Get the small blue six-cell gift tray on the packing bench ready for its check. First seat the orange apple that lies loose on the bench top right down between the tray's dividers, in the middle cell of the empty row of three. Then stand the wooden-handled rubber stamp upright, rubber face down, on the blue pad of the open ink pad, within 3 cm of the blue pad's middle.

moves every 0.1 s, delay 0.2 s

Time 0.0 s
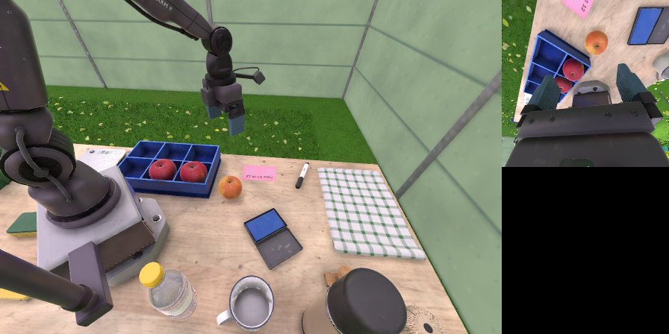C544 R480569367500600500563500422094e427481331

hold
R500509497500496500500
R500523493500490500500
R500534490500486500500
R500537488500484500500
R500538488500483500500
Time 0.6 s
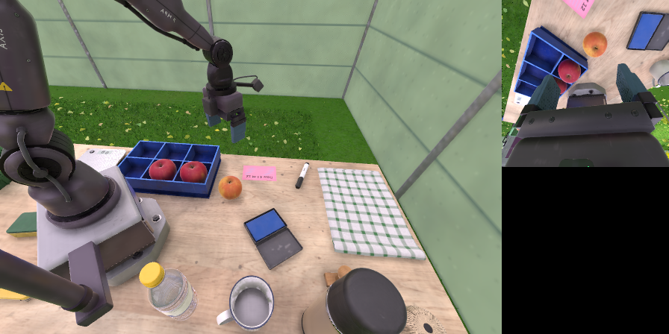C544 R480575365500600500570500429094e429481331

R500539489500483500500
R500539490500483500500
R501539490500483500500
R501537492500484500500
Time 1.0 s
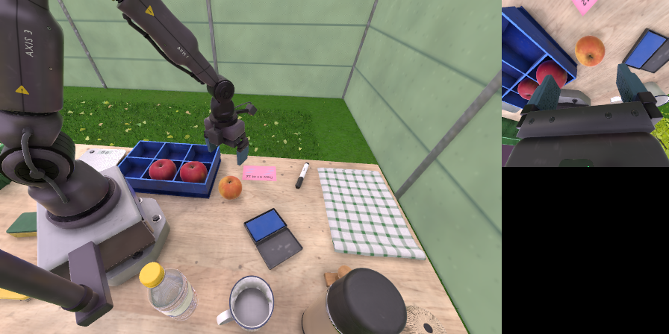C544 R480592360500600500586500449094e437485335

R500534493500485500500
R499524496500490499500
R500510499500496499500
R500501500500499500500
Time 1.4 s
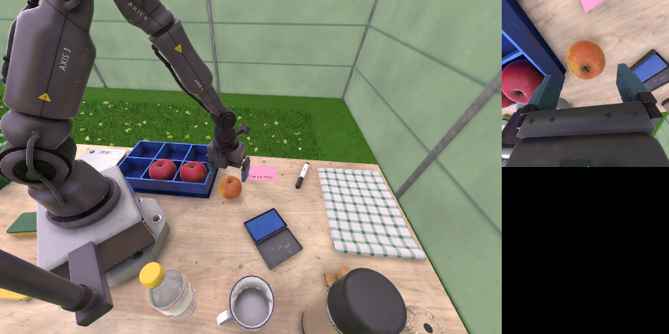C544 R480606357499600500595500468094e448493337

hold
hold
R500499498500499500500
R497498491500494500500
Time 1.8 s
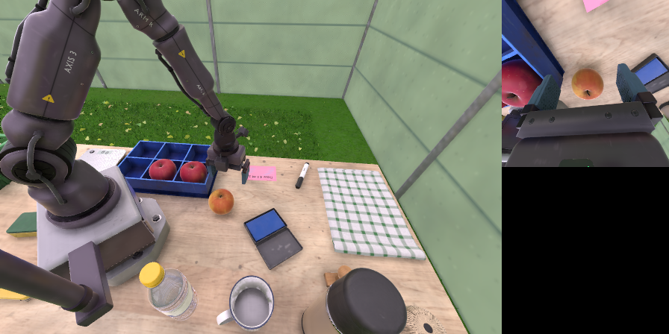C544 R480609357500600500596500472094e450494338

R493497483500488500500
R491497479500485500500
R491497479500485500500
R491501480500485500500
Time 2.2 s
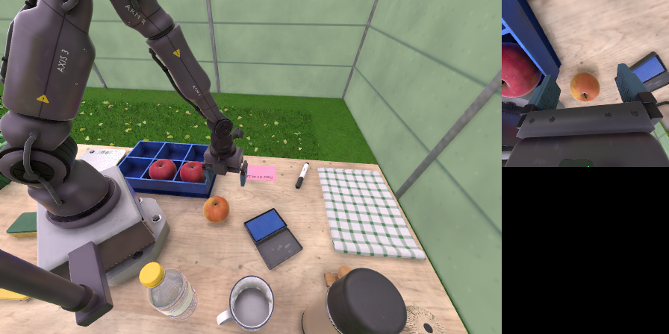C544 R478608352500600500599500484094e449493335

R492504482500486500500
R496504489500491500500
hold
hold
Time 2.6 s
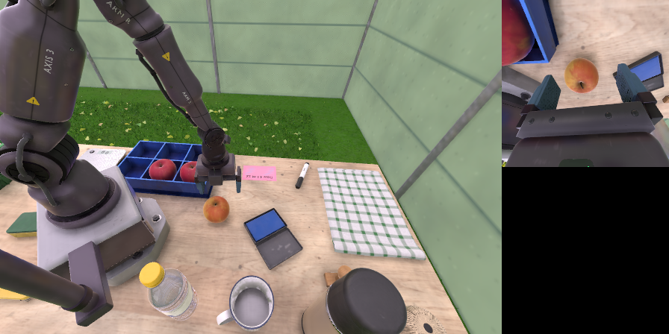C544 R474609343500600500600500505094e449491329

hold
R496497491500505500500
R493496483500510500500
R492499481500512500500
R493503483500511500500
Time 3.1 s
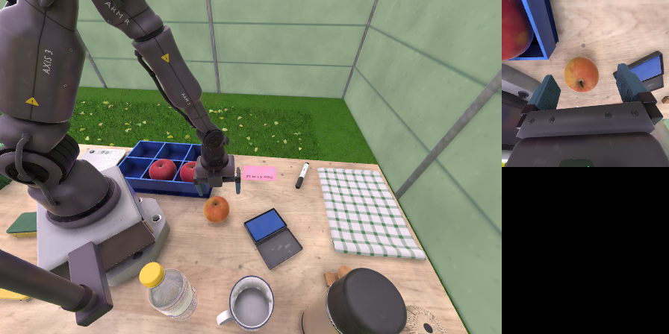C544 R474608342500600500600500504094e449490328

R496503490500507500500
hold
hold
R500500500
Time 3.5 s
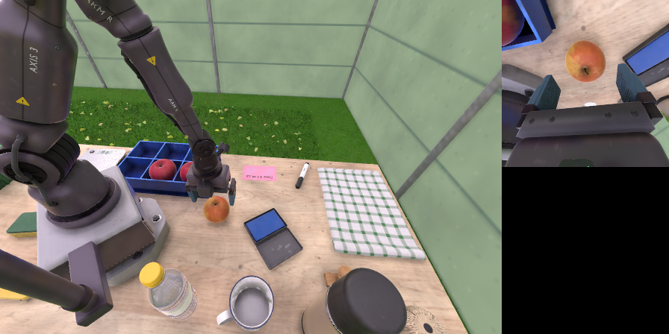C544 R471609335500600500599500489094e448489325

R500502500
R500512500
R500522500
R500526500
R500523500
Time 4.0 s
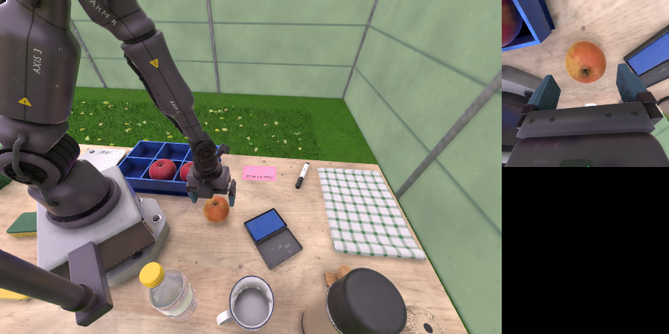C544 R471611335500600500599500488094e450491326

R500513500
R500504500
hold
hold
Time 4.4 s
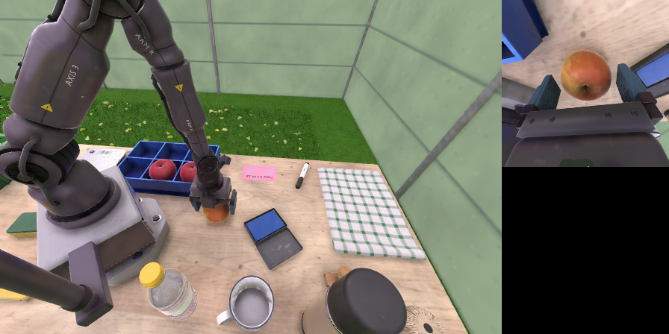C544 R471620335500600500599500488094e458498330

R500500500500500501464
hold
hold
hold
R500489500
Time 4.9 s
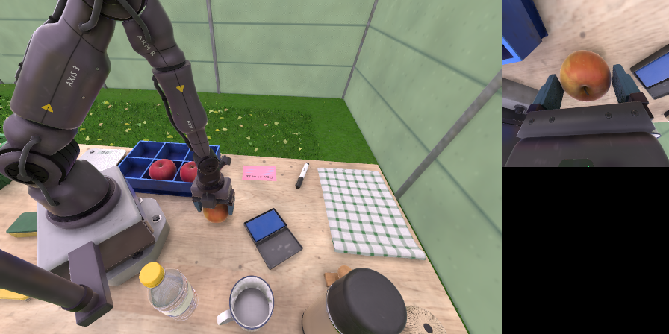C544 R471620335500600500599500488078e458498329

R500470500
R500457500
R500455500
R500467500
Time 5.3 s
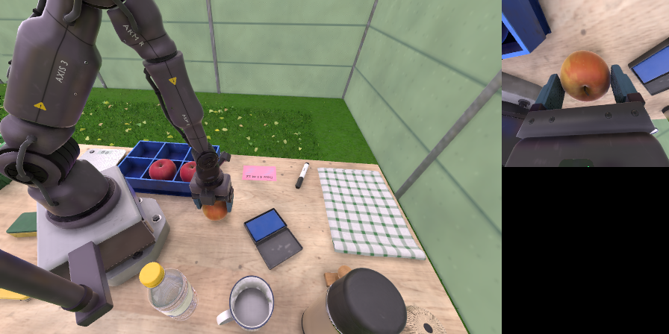C544 R471614335500600500599501488077e453493327

R500485500
R500497500
hold
hold
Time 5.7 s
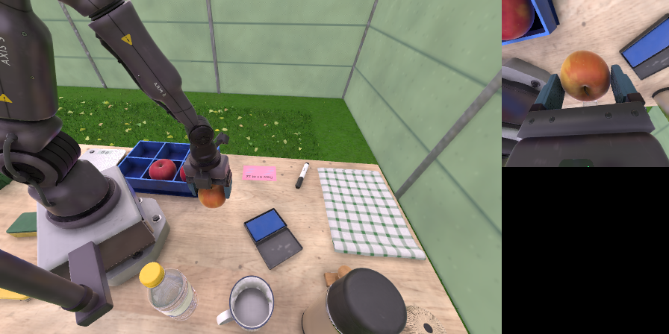C544 R471601335500600500599500488077e440485322

R494488509
R486477518
R478475527
R473479533500500500500
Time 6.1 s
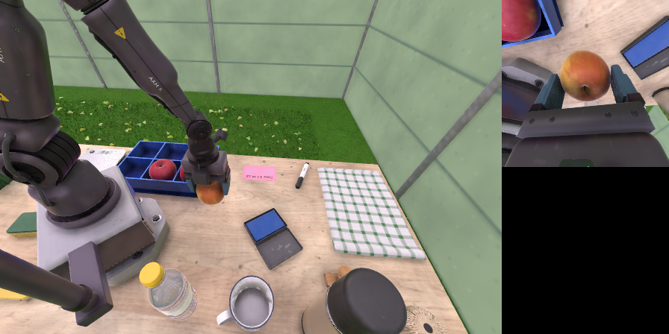C544 R469597338500600500599500488077e438484322

R471482536
R470485537
R470489538
R470492539
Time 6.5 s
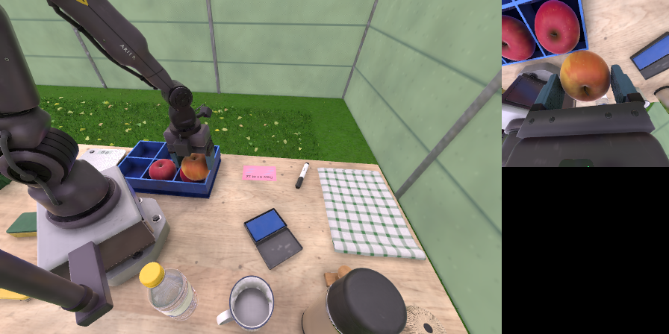C544 R458588352500600500599500488077e424479324

R469496540
R469500540
R469505540500500500500
R469509539
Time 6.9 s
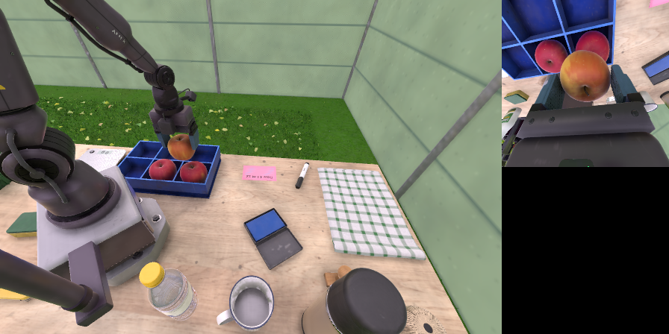C544 R444586369500600500599500488077e420479327

R470513538
R472518536
R479523527
R486524518
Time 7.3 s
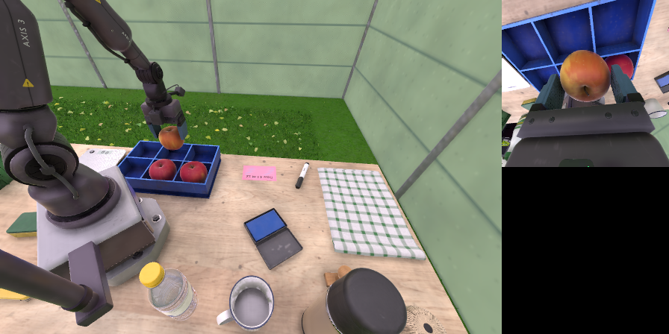C544 R431590385501600499599499489077e424482338

R493516509
hold
hold
hold
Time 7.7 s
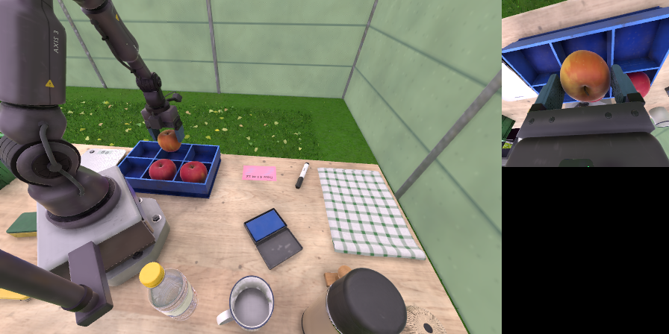C544 R426598392500600500599500489077e426487350

R501514499
R501527499500499500500
R500530499
R500525500
R500519500
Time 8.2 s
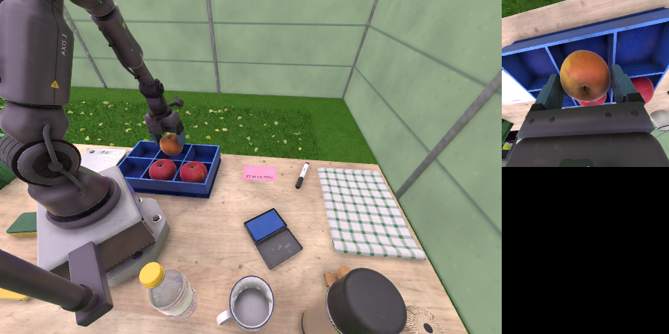C544 R426604392500600500599500489077e428490355

R500513500500500500514
R500507500500500500505
hold
hold
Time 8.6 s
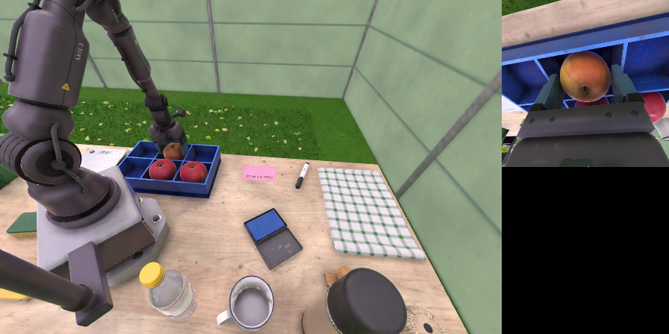C544 R426613392500600500599500489078e428496362

hold
hold
R504484497
R511470493
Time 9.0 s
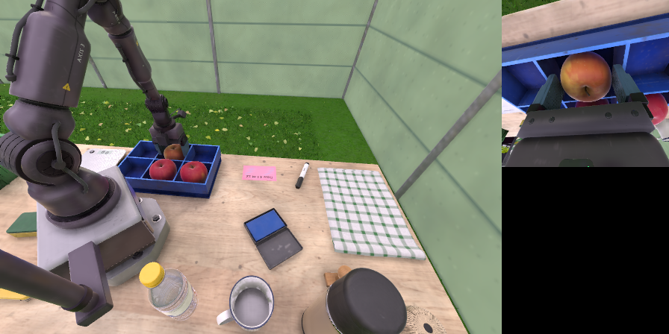C544 R426614392500600500599500489082e428496362

R525472485
R537481477500501500484
R543487472499504500500
R545489471499507499500
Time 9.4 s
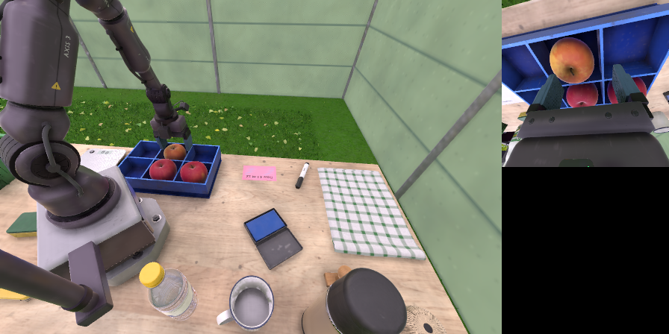C544 R434604387500600500599500489082e430490352

R545490471499509498500
R545492471499511497500
R545493471498512497500
R545493471498512497500
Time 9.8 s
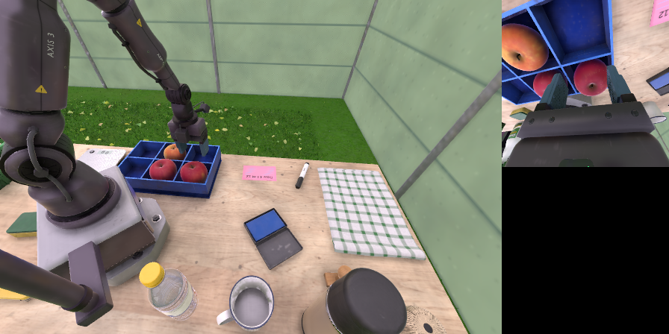C544 R453599374502600499598498478066e435487340

R545493471498512497500
R545494470498512497500
R544495470498512497500
R544496469498512498500
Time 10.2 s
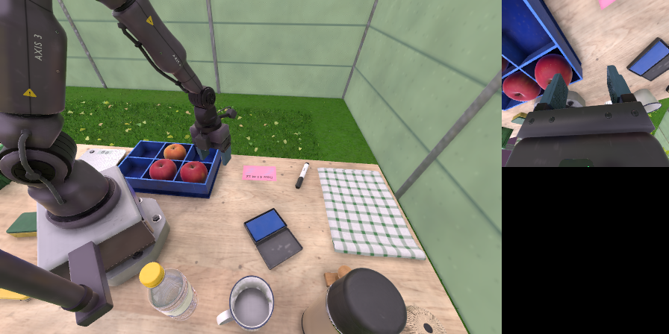C544 R473596361505600496592494461066e439486333

R543497468498512498500
R543498467498512498500
R542499467497512498500
R542500466497512498500
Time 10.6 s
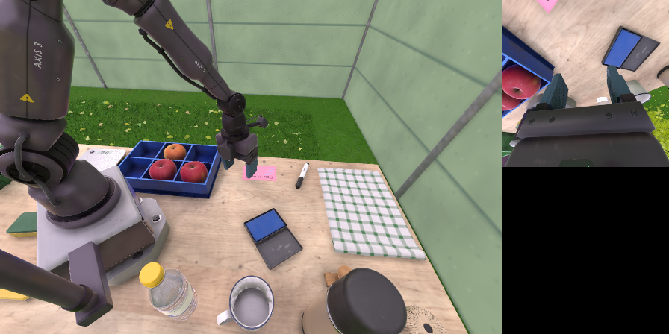C544 R492594347507599492583490445066e445488329

R541501465497512498500
R540502464498512498500
R540503464498512498500
R539505464497512498500
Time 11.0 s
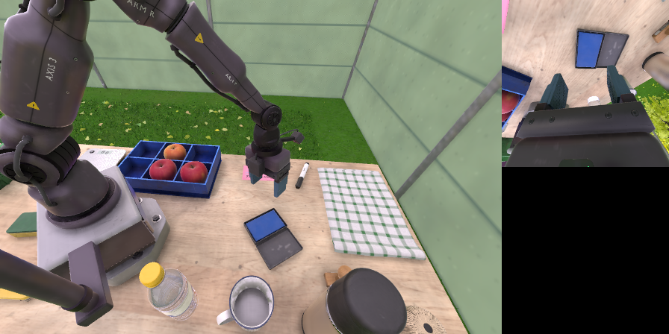C544 R510595332507599487571486431066e453493325

R538506463497512498500
R538506462497512498500
R537507462497511498500
R537509463497511499500
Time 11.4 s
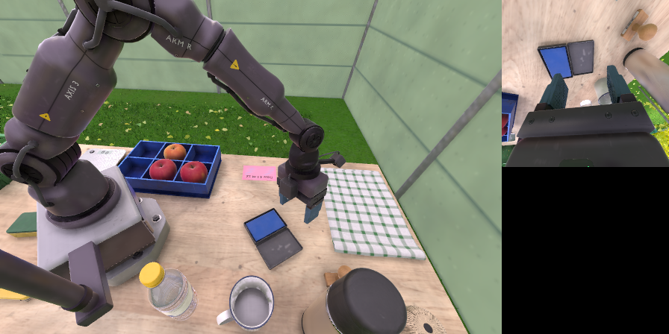C544 R527597316506598482557481420066e463502321

R536512463497512499500
R534515463497512499500
R528519469498510499500
R519520477498508499500
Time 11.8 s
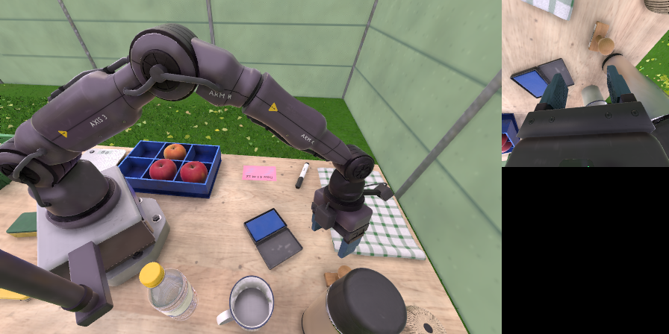C544 R542601299503597476542477412066e473516316

R510513487499505499500
hold
hold
hold
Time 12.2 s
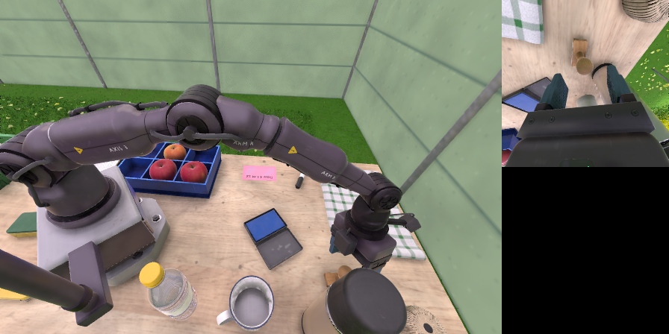C544 R549607290501597474533475409066e480532312

hold
R501513498
R501525496
R500528494
R500523494
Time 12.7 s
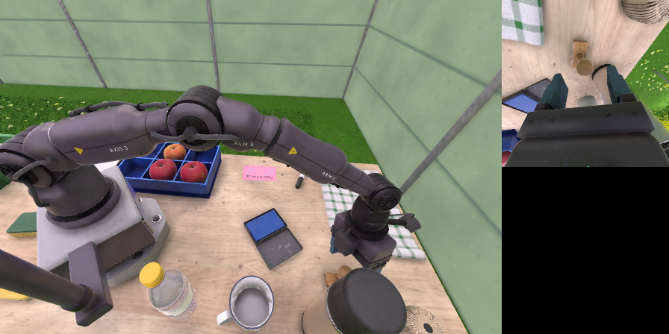C544 R550609290502597474533475409066e480533311

R500514496
R500505499
hold
hold
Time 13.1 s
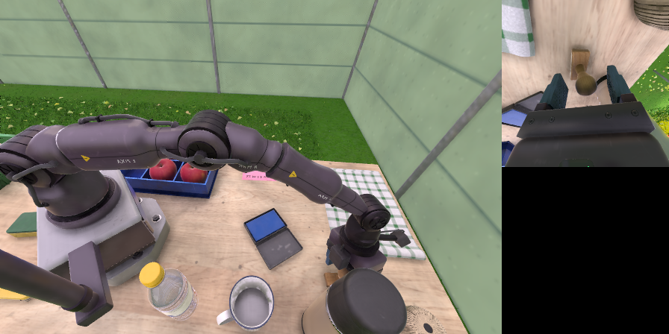C544 R550619288502597474533475409066e481540310

R500499500500500500460
R500500500500500500460
R500500500500500500461
hold
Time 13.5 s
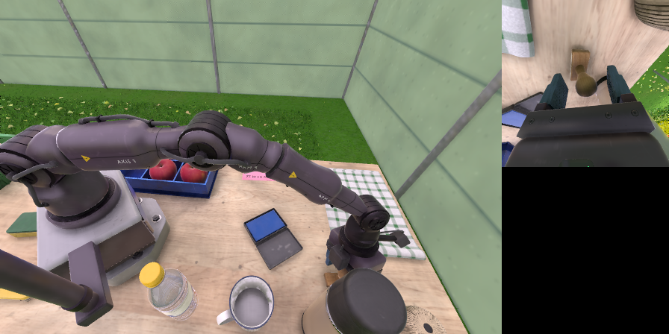C544 R550619288502597474533475409057e481540310

hold
hold
R500498501
R500487504
R500476506
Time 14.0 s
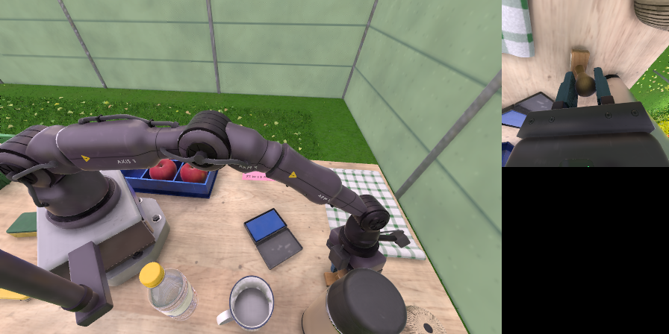C544 R550619288502597474533475409029e481540310

R500472507
R499475507
R499485504
hold
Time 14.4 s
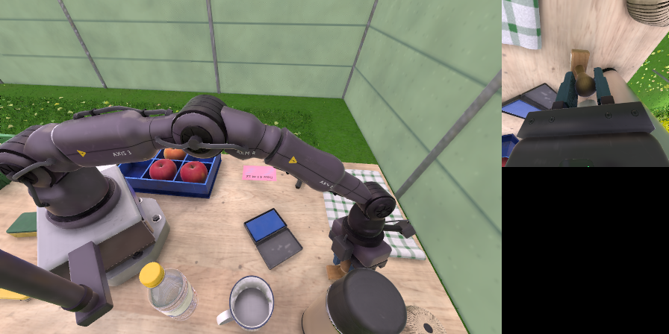C544 R550611290502597474533475409029e480534311

hold
R489499510499496500500
R475499521499491500500
R466499528500488500500
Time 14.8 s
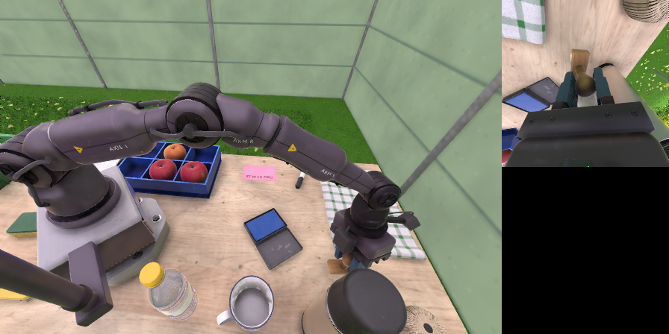C544 R549607291502597474533475409029e480531312

R462499530501486500500
R461500531500486501500
R461501531500486501500
R462502531500486501500
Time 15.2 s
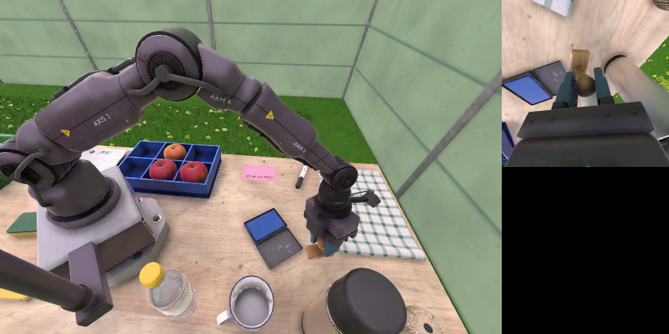C544 R536607302507596475548474416029e473515319

R462503531500487501500e483480513
R465505528500488501500
R470508524500489500500
R477512518500491500500
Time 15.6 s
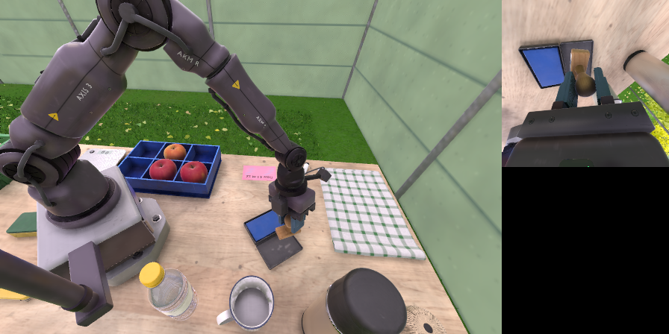C544 R520608316512596476564474428029e465504325

R484514513500493501500
R491514507500496501500
R497512502
R500508500
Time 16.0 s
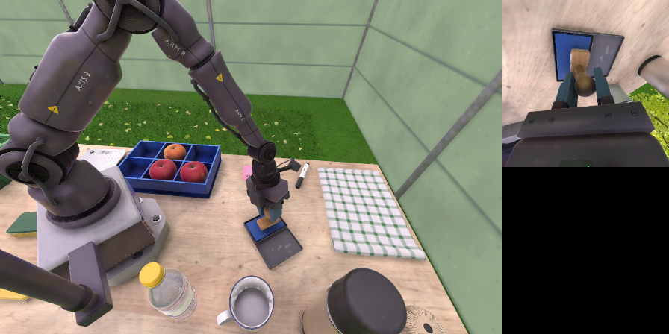C544 R509612325515596478574475438029e462502331

hold
hold
hold
R500500500500500500531
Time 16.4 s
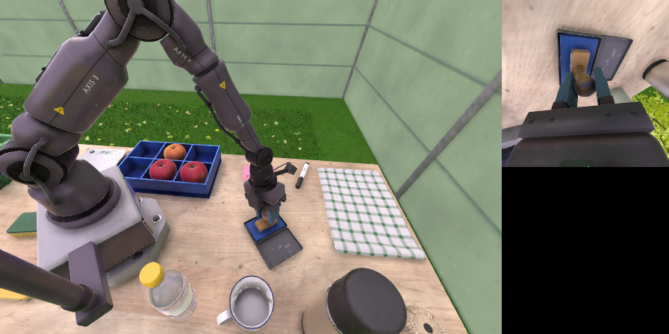C544 R509616325515596478575475439029e463504333

hold
hold
hold
R498492502500500500534
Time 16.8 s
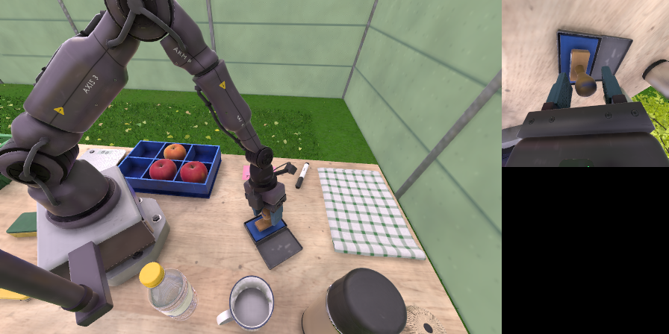C544 R509616325515596478575475439060e463504333

R496478505
R495466508
R494459509
R494459509
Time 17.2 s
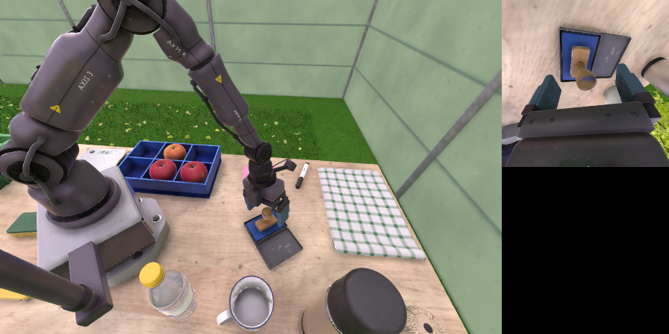C544 R508611326515596478575475439094e460501332

R495464508
R496476505
R498490502
hold
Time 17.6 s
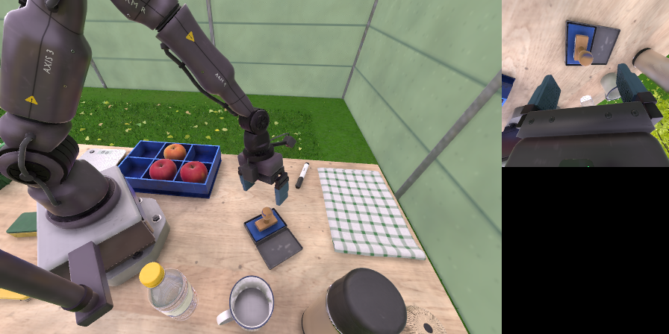C544 R506596330515596478575475439094e449491329

hold
hold
hold
hold
